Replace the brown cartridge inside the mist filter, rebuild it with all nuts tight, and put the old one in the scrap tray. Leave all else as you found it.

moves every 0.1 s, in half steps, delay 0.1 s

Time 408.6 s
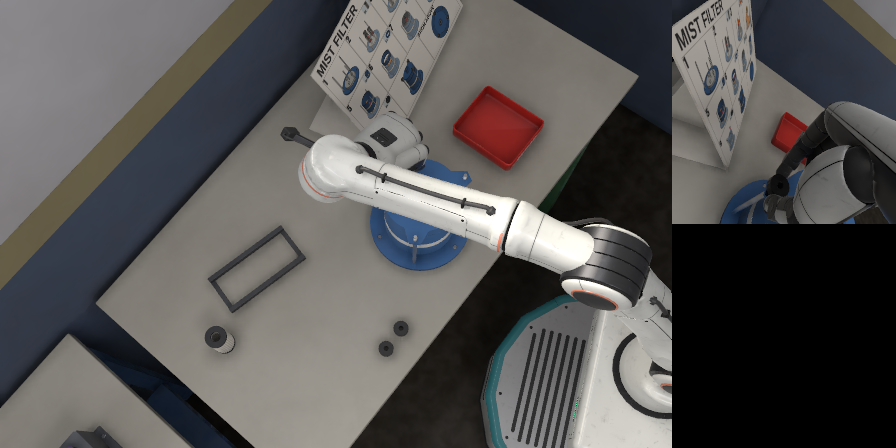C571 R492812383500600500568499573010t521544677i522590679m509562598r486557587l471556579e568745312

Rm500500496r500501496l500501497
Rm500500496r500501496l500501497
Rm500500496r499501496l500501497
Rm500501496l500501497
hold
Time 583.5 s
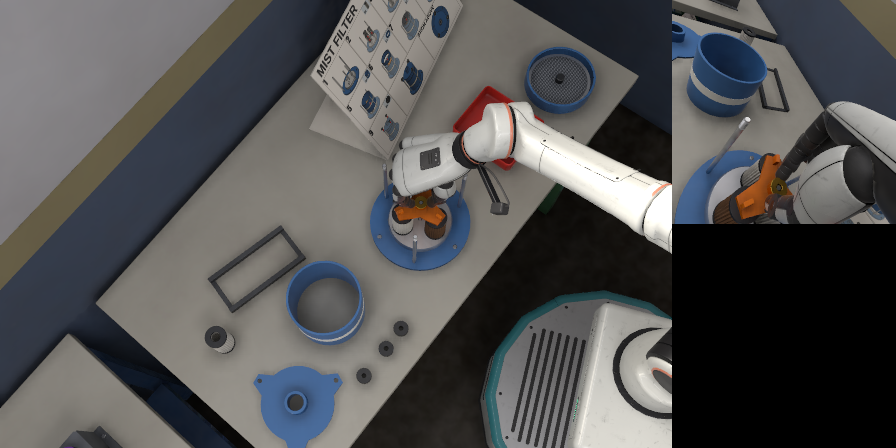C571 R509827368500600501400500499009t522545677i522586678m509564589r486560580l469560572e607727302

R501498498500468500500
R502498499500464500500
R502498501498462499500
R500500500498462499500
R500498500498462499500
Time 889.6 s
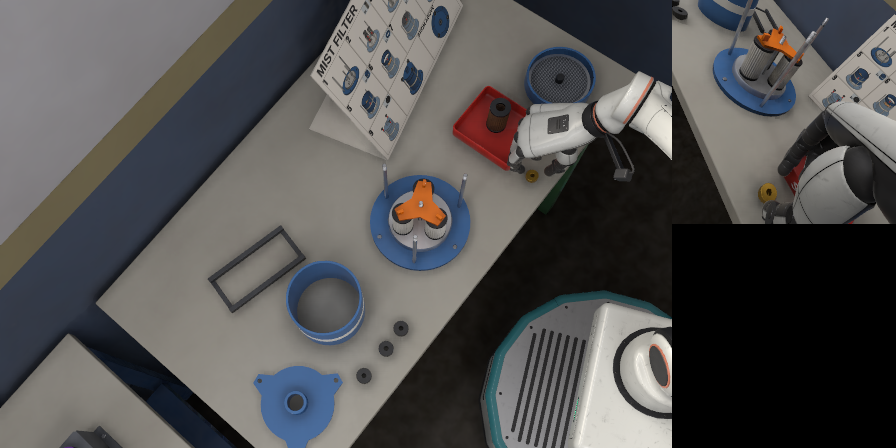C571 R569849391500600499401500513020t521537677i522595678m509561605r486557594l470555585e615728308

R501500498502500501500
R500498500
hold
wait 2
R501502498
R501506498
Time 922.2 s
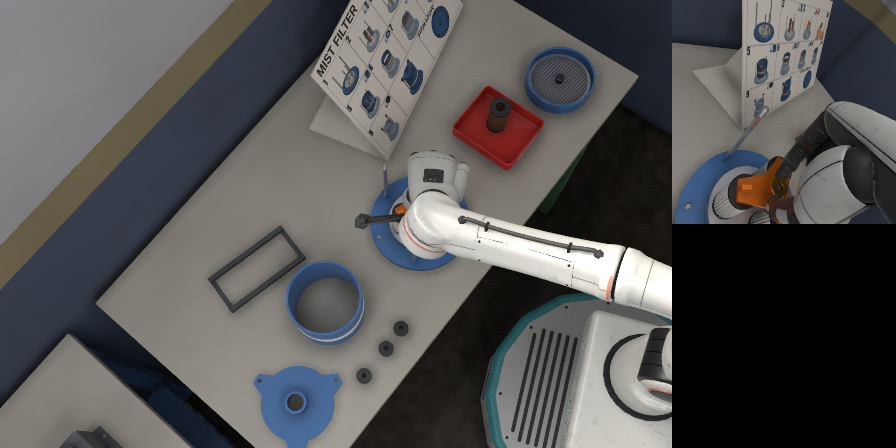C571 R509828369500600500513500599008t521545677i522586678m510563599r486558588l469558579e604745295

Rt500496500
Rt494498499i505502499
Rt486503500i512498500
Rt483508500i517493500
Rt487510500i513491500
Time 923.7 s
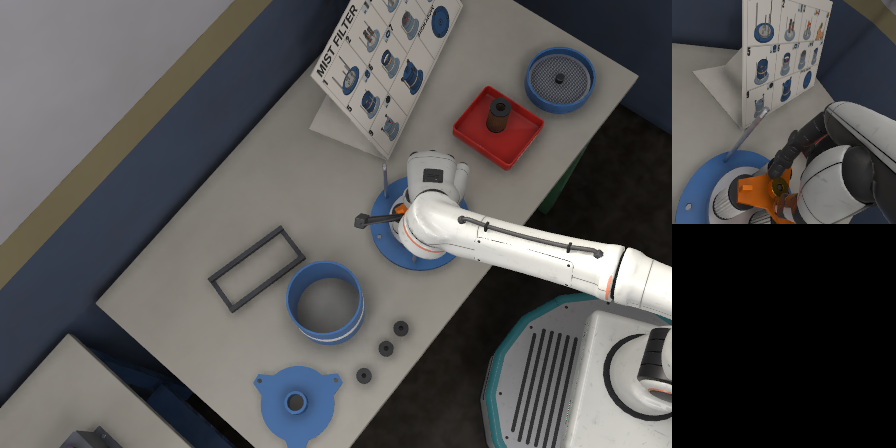C571 R509828369500600500513500599005t510547677i531583678m509563599r486558588l469558579e603745295

Rt513511496i494491496
Rt510512497
Rt504500500i498501500
Rt502497500i499504500
Rt501496499i499505500
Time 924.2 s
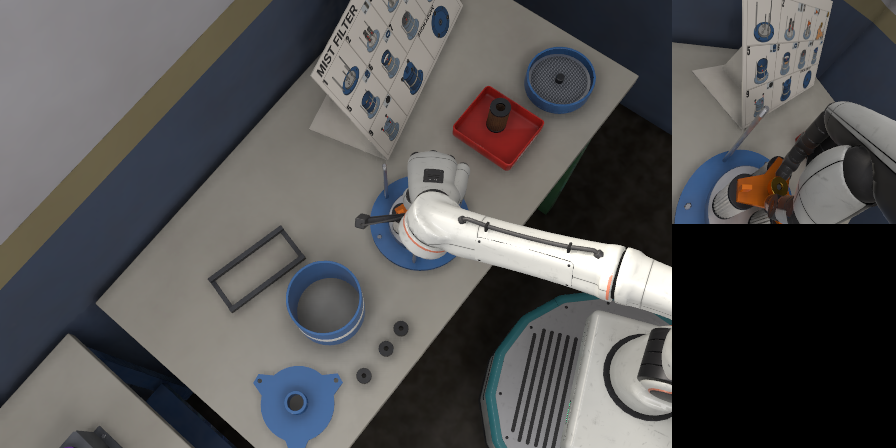C571 R509828369500600499513501599010t521544677i522587677m510563599r486558588l469558579e604745295

Rt497498500i503503500
Rt489501500i510500500
Rt483506500i515495500
Rt484509500i515491500
Rt492510500i508491500
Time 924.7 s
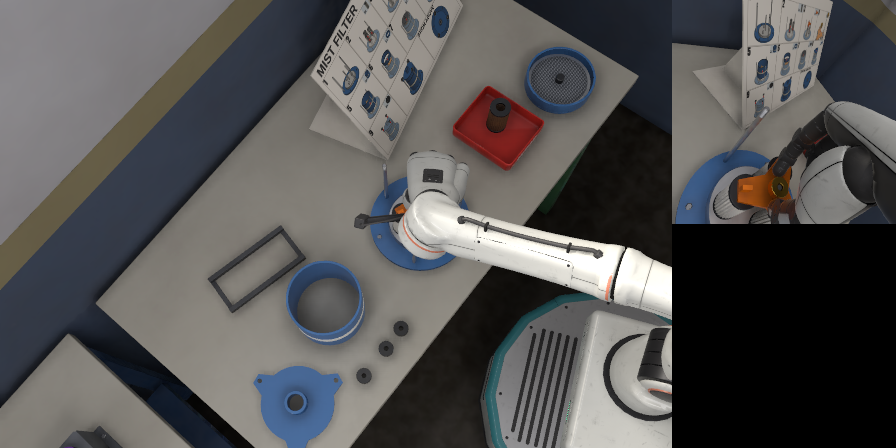C571 R509828369500600499513501599010t508544677i535587677m509563599r486558588l469558579e603745295

Rt501511499i500490498
Rt508511499i494489497
Rt509511498i494490497
Rt510506499i495493498
Rt511506499
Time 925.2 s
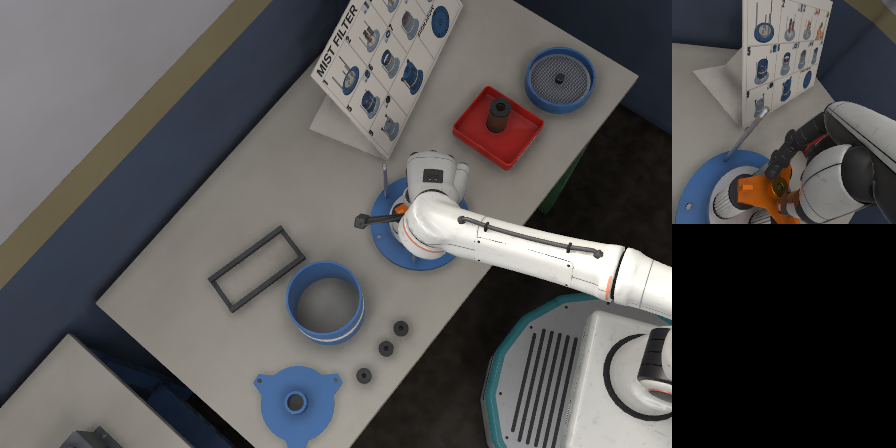C571 R509828369500600499513501599000t505553677i537579677m509563599r486558588l469558579e603745295

Rt512506499i495494497
Rt513506498i494494496
Rt514507497i492494496
Rt515508497i492493496
Rt514510497i493491497
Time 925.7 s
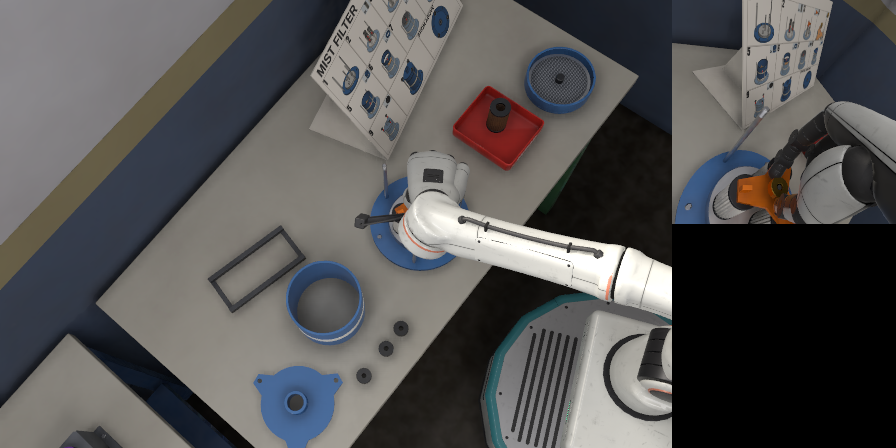C571 R509828369500600500513500599006t511547676i530584677m509563599r486558588l469558579e603745295

Rt512512497i496490497
hold
Rt503499500i499502500
Rt502496500i499505500
Rt499496500i500504500
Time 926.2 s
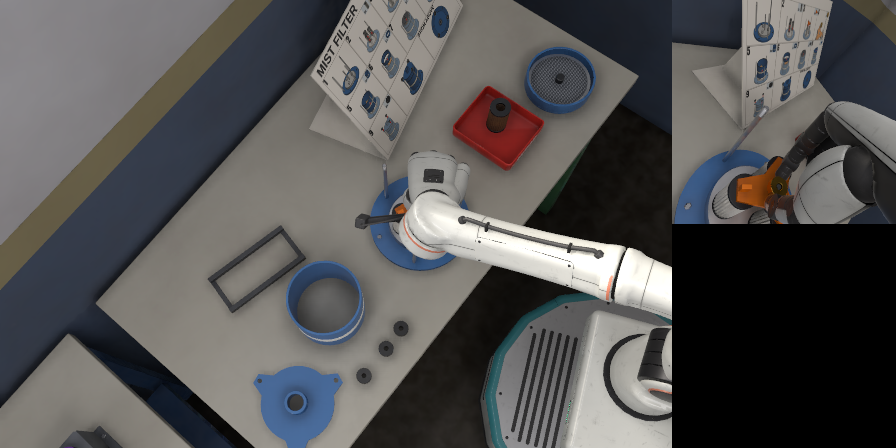C571 R509828369500600500513500599010t521544677i522587678m510563599r486558588l469558579e604745295

Rt493499500i507502500
Rt485504500i513497500
Rt483508500i516492500
Rt488510499i511491499
Rt497510499i503491499
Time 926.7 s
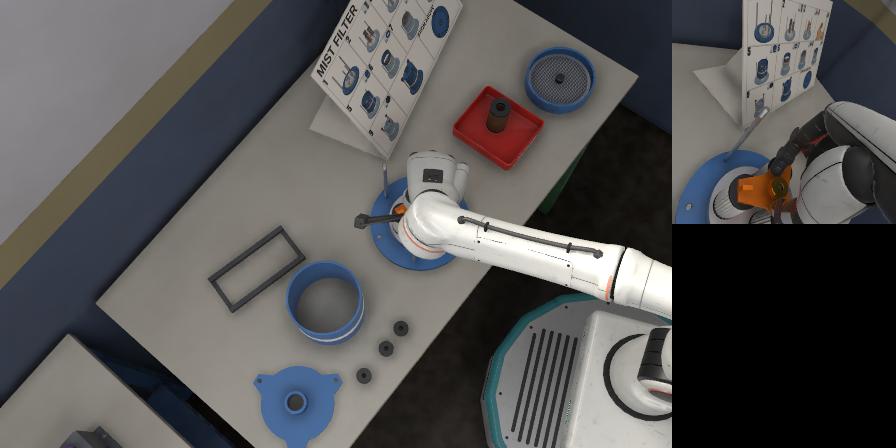C571 R508828369500600499513501599007t506546677i538585678m509563599r486558588l469558579e603745295

Rt505511499i496490498
Rt509511499i494489497
Rt510507500i495493498
Rt510506499
Rt511506498i495494497
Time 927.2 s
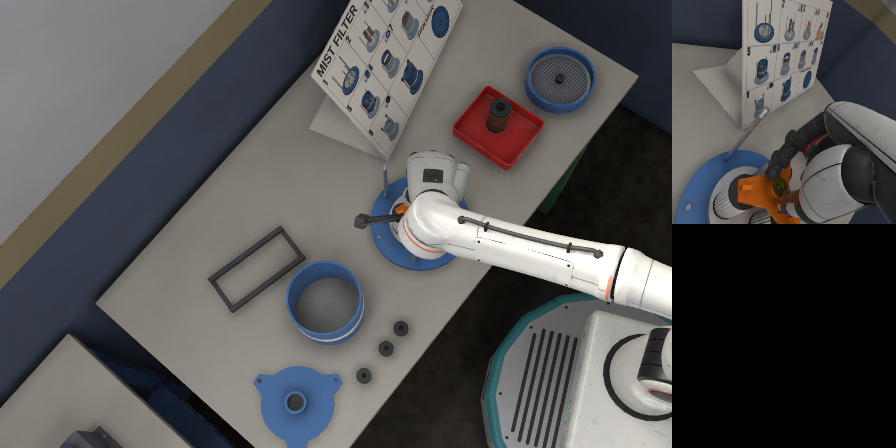C571 R509828369500600499513501599000t505552677i537579677m509563599r486558588l469558579e603745295

Rt512506498i494494497
Rt514506498i493494497
Rt514508497i492493496
Rt514509497i493492496
Rt513511497i495490496
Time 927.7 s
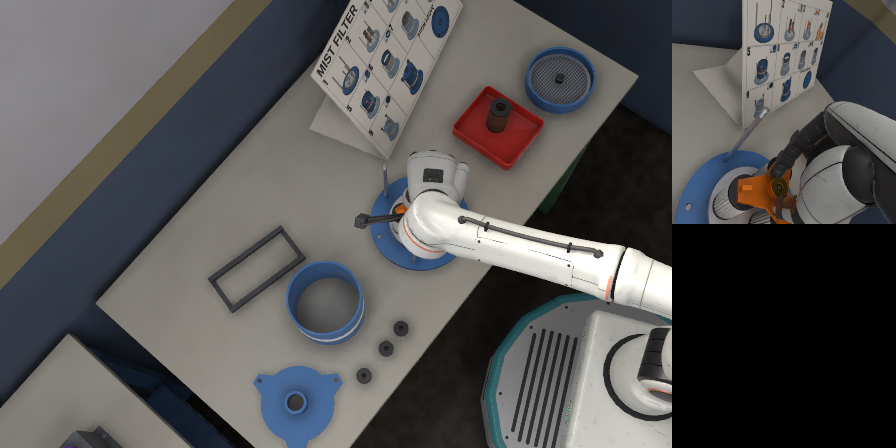C571 R509828369500600500513500599007t514546677i527585678m509563599r486558588l469558579e603745295

Rt510512497
Rt504500500i498501500
Rt502497499i498504500
Rt501496499i499505500
Rt496498500i504503500
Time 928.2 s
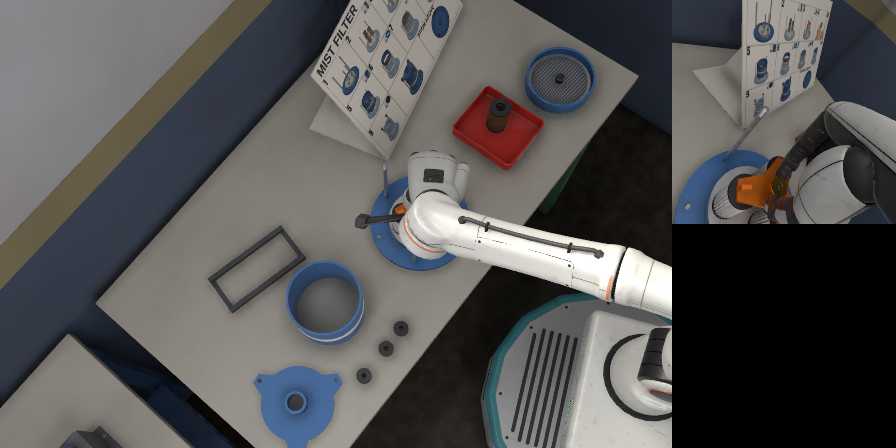C571 R509828369500600500513500599012t522543677i522588677m510563599r486558588l469558579e603745295

Rt488502500i512499500
Rt483507500i516494500
Rt484509500i514491500
Rt493509500i506491499
Rt503510499i498490498
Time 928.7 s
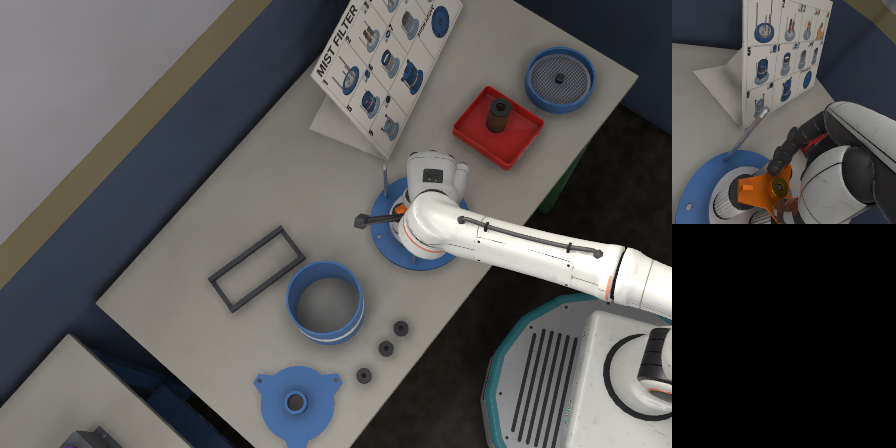C571 R509828369500600499513501599004t503548677i540583678m509563599r486558588l469558579e603745295

Rt509512499i494489497
Rt511507500
Ri495493498
Rt511506499i495494498
Rt511506498i494494497
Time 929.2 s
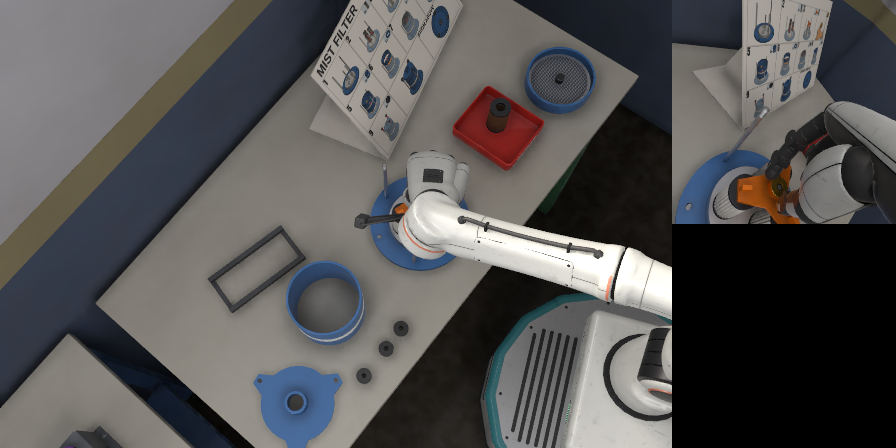C571 R509828369500600500513500599000t506552677i536579678m509563599r486558588l469558579e603745295

Rt513507497i494494496
Rt514508497i493493496
Rt514509497i493492496
Rt514510497i493491497
Rt512512497
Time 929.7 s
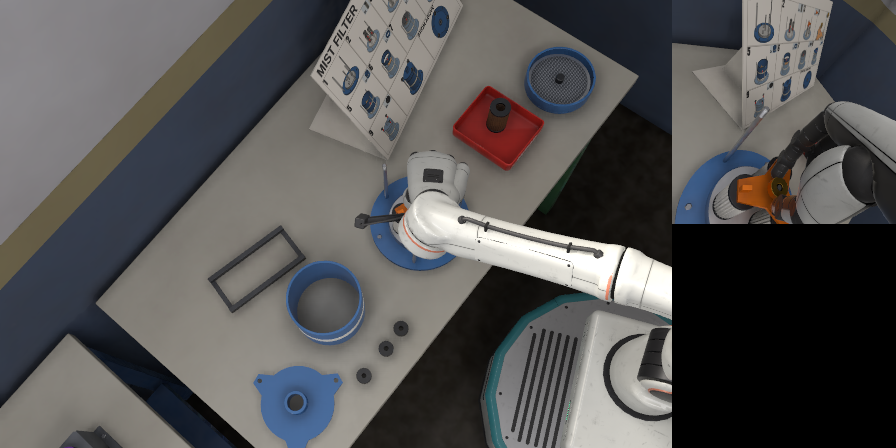C571 R509828369500600499513501599007t515546677i526585678m509563599r486558588l469558579e603745295

Rt505501500i497500500
Rt502498500i499503500
Rt502496499i500505499
R500500500t499497499i502503499
Rt491500500i508501500
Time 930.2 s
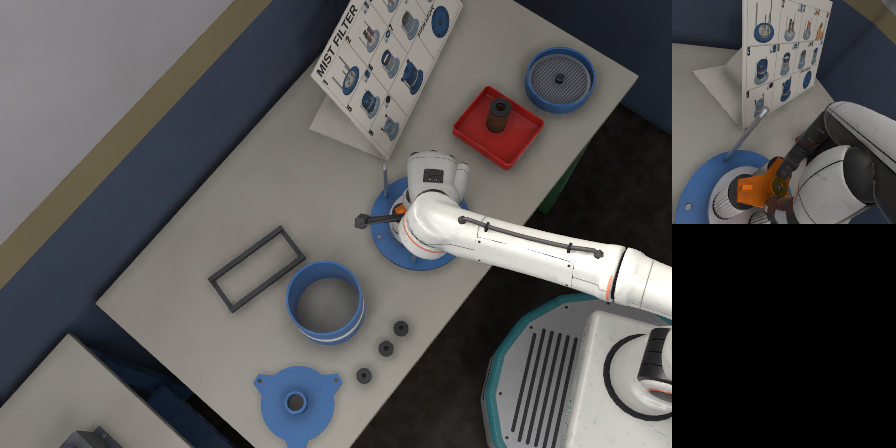C571 R509828369500600500513500599013t522542677i522589677m510563599r486558588l469558579e603745295

Rt484505500i514496500
Rt483509500i516492500
Rt490510500i510491500
Rt498511499i501491499
Rt507511499i495489498
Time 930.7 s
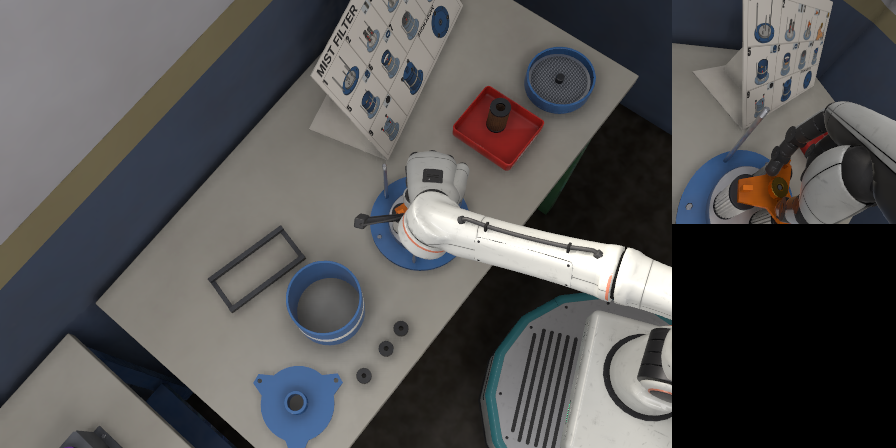C571 R509828369500600499513501599002t503550677i540582677m509563599r486558588l469558579e603745295

Rt509511498i493489497
Rt510507500i495493498
Rt510506499
Rt511506499i495494497
Rt513506498i494494497
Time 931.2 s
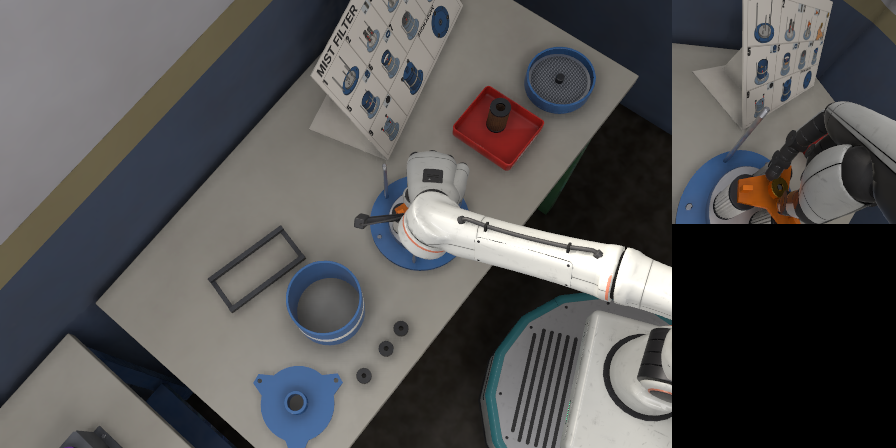C571 R509828369500600500513500599000t506551677i536579678m509563599r486558588l469558579e603745295

Rt514507498i493494497
Rt515508497i493493496
Rt514510497i493492496
Rt514511496
Rt512512497i498489497
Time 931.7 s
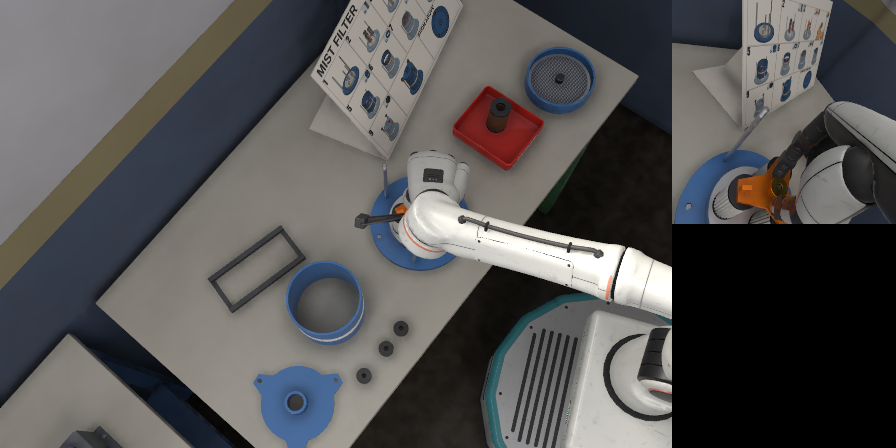C571 R509828369500600499513501599008t516545677i525586678m509563599r486558588l469558579e603745295

Rt504499500i498501500
Rt502497500i498505500
Rt500497500i499505500
Rt495499500i506503500
Rt487503500i513498500
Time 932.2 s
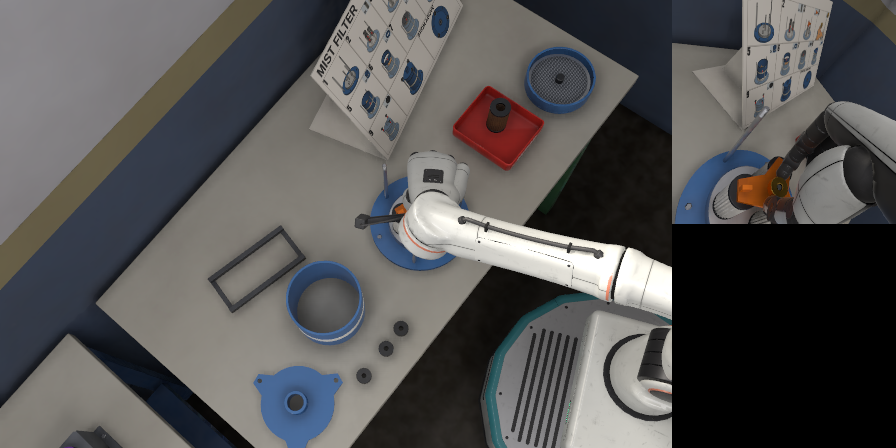C571 R509828369500600500513500599013t521542677i522589677m510563599r486558588l469558579e603745295

Rt483507500i516493500
Rt486509499i512491499
Rt494510499i504491499
Rt504511499i498490498
Rt509512499i494489498
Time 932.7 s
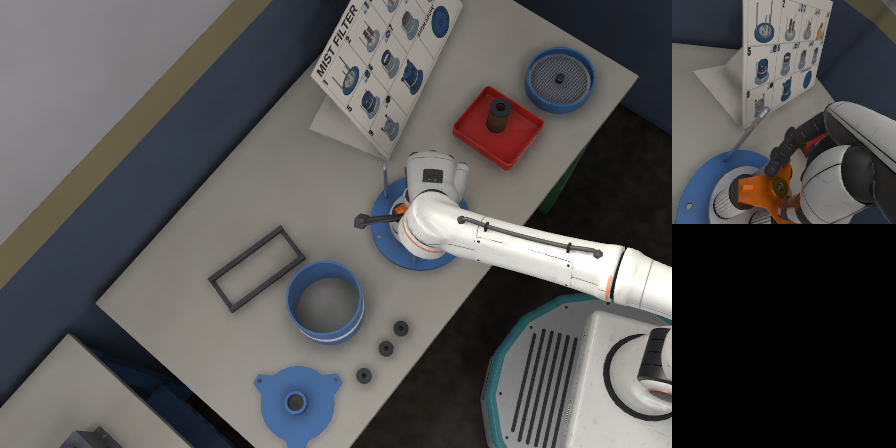C571 R509828369500600499513501599000t503551677i539580677m509563599r486558588l469558579e603745295

Rt511507500i495493498
Ri495494498
Rt511506499i495494497
Rt512506498i494494497
Rt514506498i494494497
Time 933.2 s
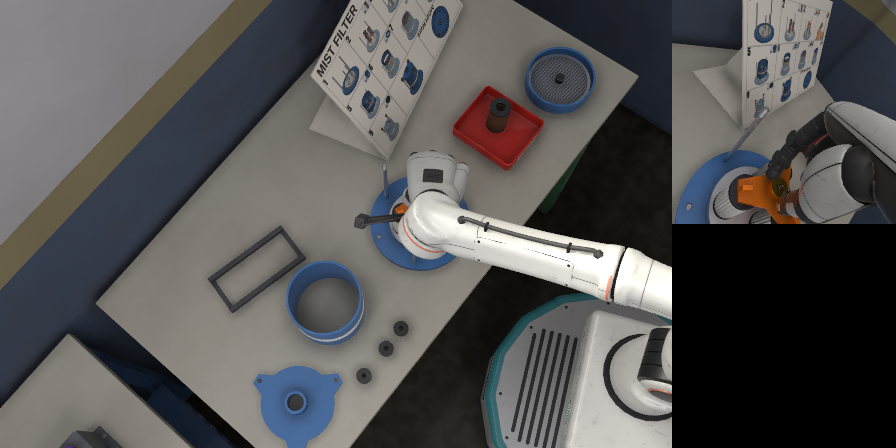C571 R509828369500600500513500599000t506551677i535580678m509563599r486558588l469558579e603745295

Rt515507497i493494496
Rt515508497i493493496
Rt515509497i493491496
Rt514511497
Rt506497500i498504501
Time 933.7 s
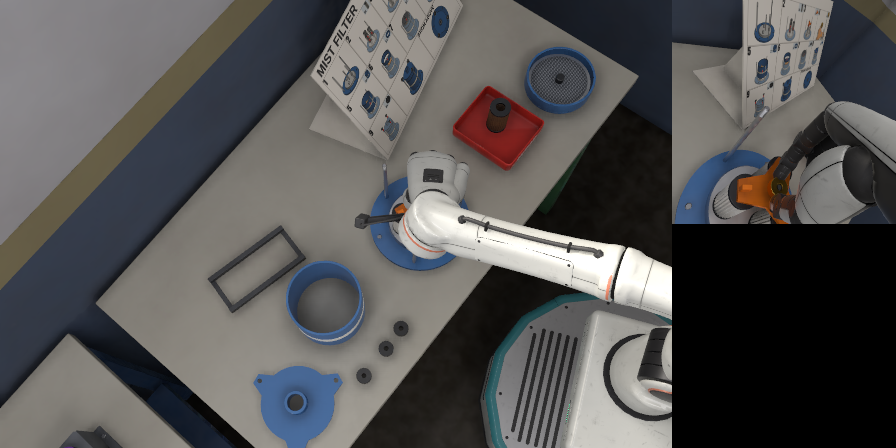C571 R509828369500600499513501599004t518548676i523583676m510563599r486558588l469558579e603745295

Rt503495500i499507501
Rt502493501i499508501
Rt496496500i502505500
Rt489500500i510500500
Rt483506500i516494500
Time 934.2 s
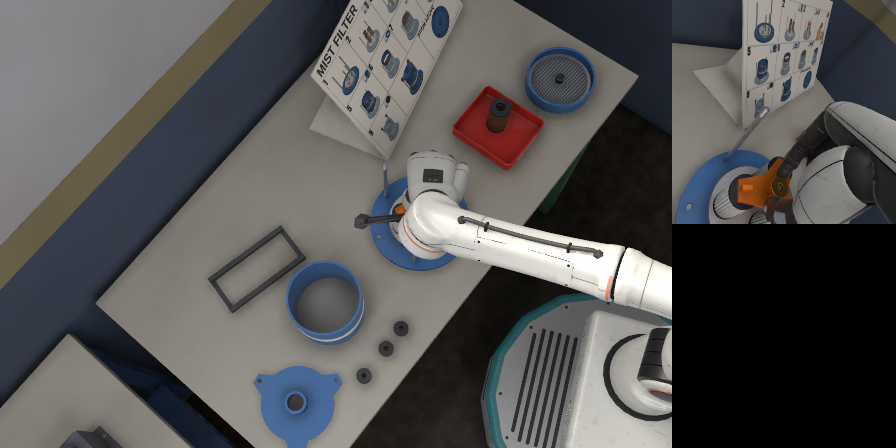C571 R509828369500600499513501599014t520542676i523590677m510563599r486558588l469558579e603745295

Rt484509500i515491500
Rt492510500i508491500
Rt500511499i499491498
Rt508511499i495489497
Rt509511499i494490497
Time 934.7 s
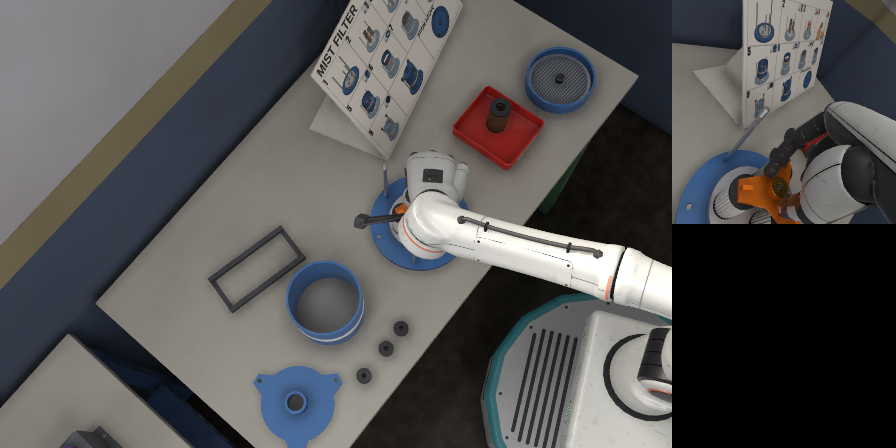C571 R509828369500600499513501599000t504553676i538579677m509563599r486558588l469558579e603745295

Rt509505500i496494499
Rt509504499i496497498
Rt510503499i496497498
Rt510504498i494497498
Rt511505498i494497498
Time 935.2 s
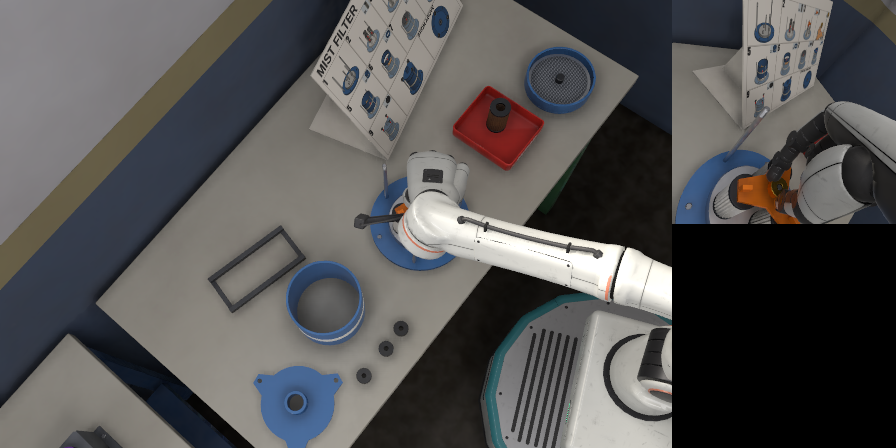C571 R509828369500600499513501599000t510552677i533578676m509563599r486558588l469558579e603745295

Rt512506497i493496497
Rt512507497i494495497
Rt512509497
Ri498492498
Rt503496500i499505501
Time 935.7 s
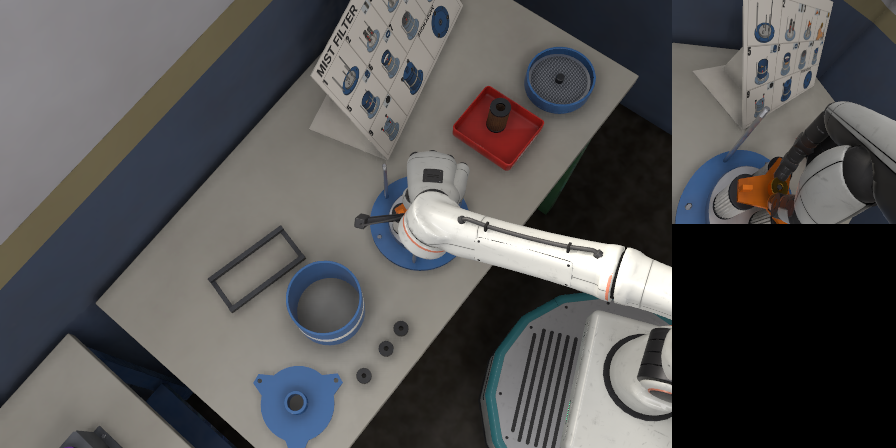C571 R509828369500600499513501599004t521548676i523583676m510563599r486558588l469558579e603745295

Rt501493500i499508501
Rt498493500i500507500
Rt491497500i506503500
Rt484504500i513497500
Rt482509500i516492500
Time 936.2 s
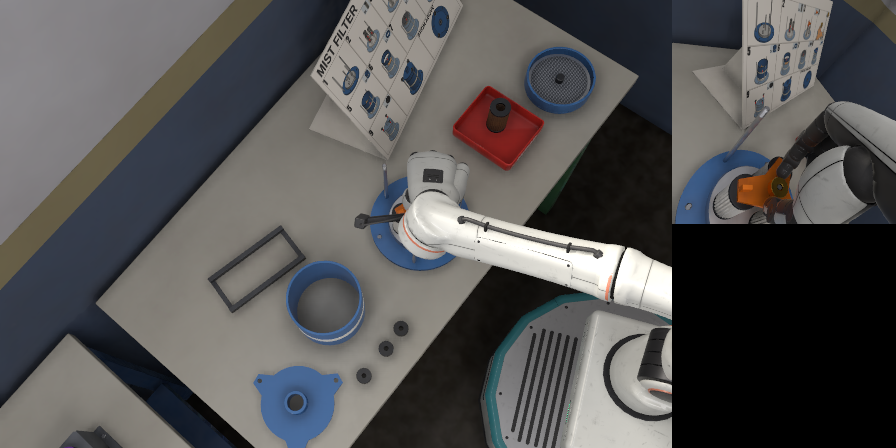C571 R509828369500600499513501599014t517541676i526590677m509563599r486558588l469558579e603745295

Rt488510500i511491500
Rt497510500i503491499
Rt506511499i496490498
Rt510511499i494489497
Rt510506500i495493498
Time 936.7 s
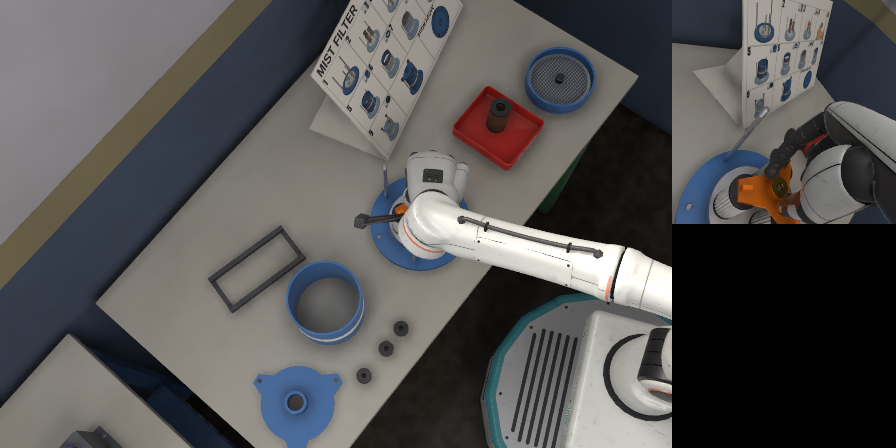C571 R509828369500600499513501599000t505554676i537577676m509563599r486558588l469558579e603745295

Rt509504500i497496499
Rt510503499i496497498
Rt511503499i495497498
Rt513504498i494497497
Rt513506497i494496497
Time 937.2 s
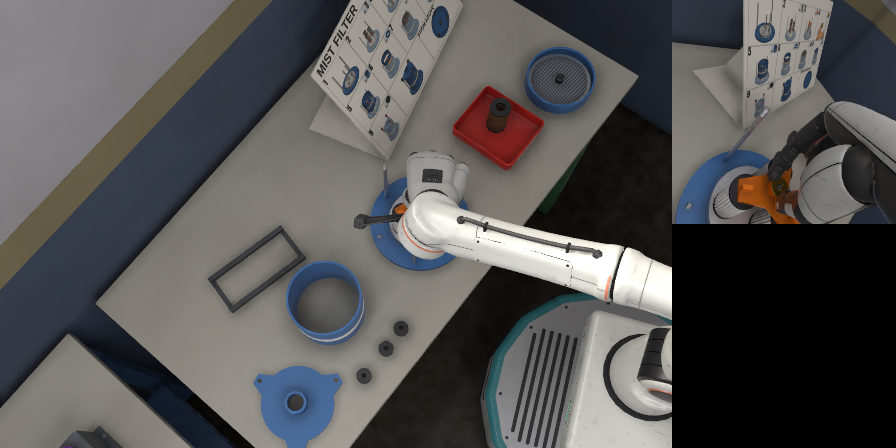C571 R508828369500600500513500599000t510551677i532579677m509563599r486558588l469558579e603745295

Rt512507497i494495497
Rt511508497i495494498
hold
R502500499t505497500i497504501
Rt504494500i498507500
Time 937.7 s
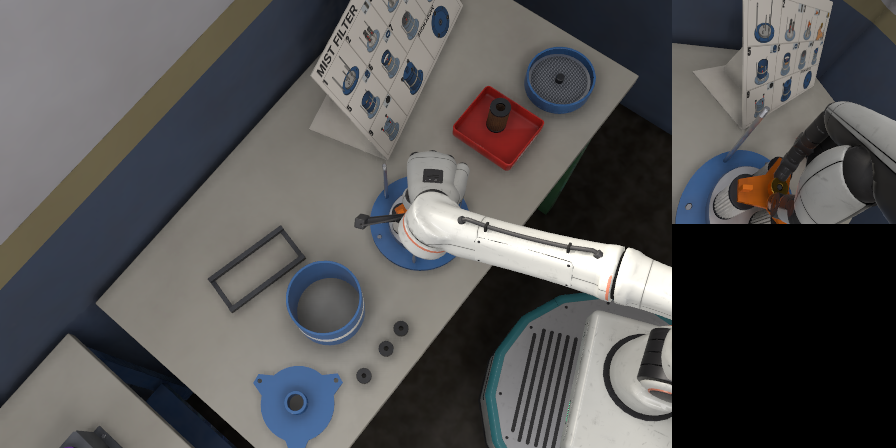C571 R508828369500600500513500599005t520547676i523583677m509563599r486558588l469558579e603745295

Rt500494500i498507500
Rt495496500i504504500
Rt487501500i511499500
Rt482507500i516494500
Rt484510500i514491500
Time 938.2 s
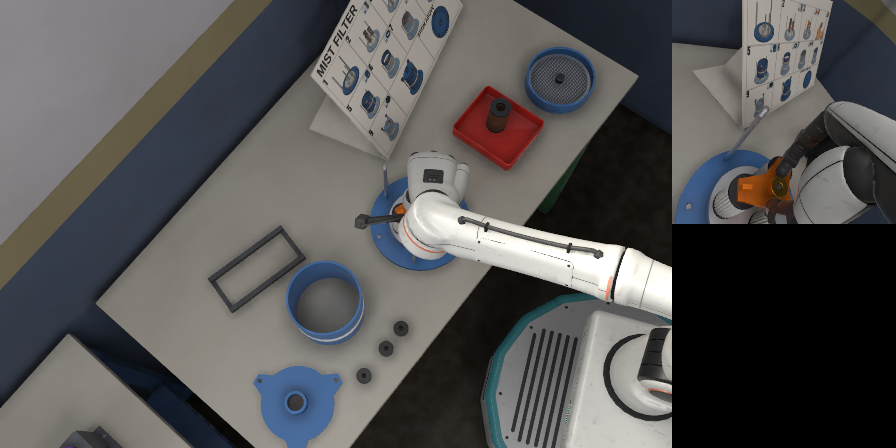C571 R509828369500600500513500599013t514542676i530589677m509563599r486558588l469558579e603745295

Rt493510500i506491500
Rt502511499i498490498
Rt509512499i494489497
Rt511507500i495492498
Ri496495499
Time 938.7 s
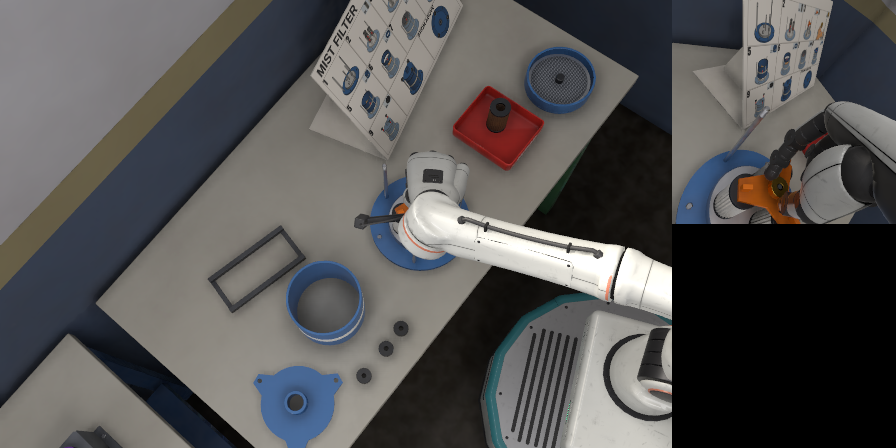C571 R509828369500600499513501599000t506555676i536575676m509563599r486558588l469558579e603745295

Rt509503499i496497498
Rt510504499i495498498
Rt511504498i494497498
Rt512505498i494497498
Rt512507497i494496498
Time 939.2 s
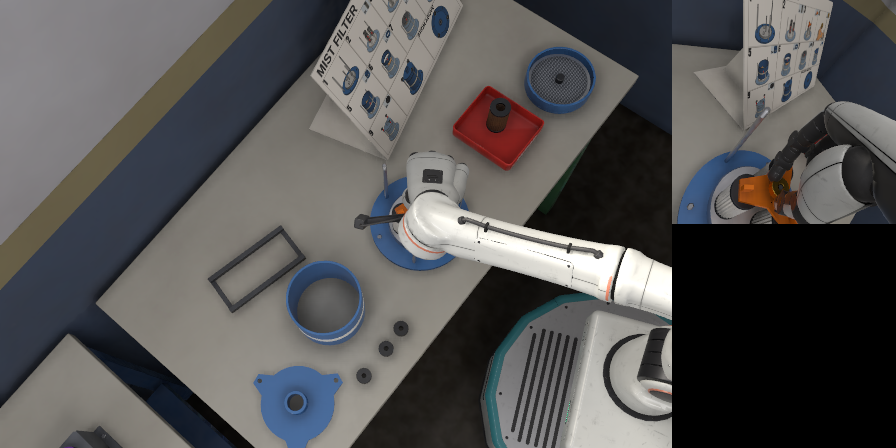C571 R508828369499600500513500599000t512550677i531580677m509563599r486558588l469558579e604745295

Rt511508497i494494497
Rt509509497
Rt505498500i497504501
Rt502495500i498506501
Rt500494500i499507500
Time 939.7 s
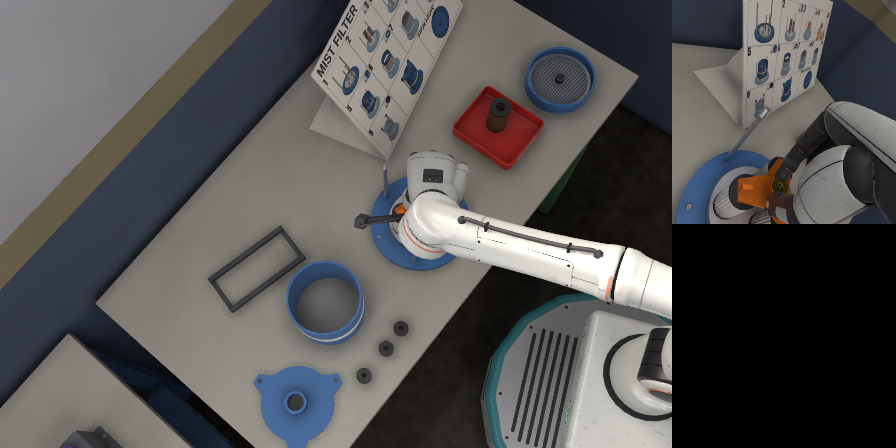C571 R509828369500600499513501599007t523546677i523585677m510563599r486558588l469558579e603745295

Rt496495500i501505500
Rt490500500i508501500
Rt483505500i514496500
Rt483509500i516491500
Rt490510500i510491500
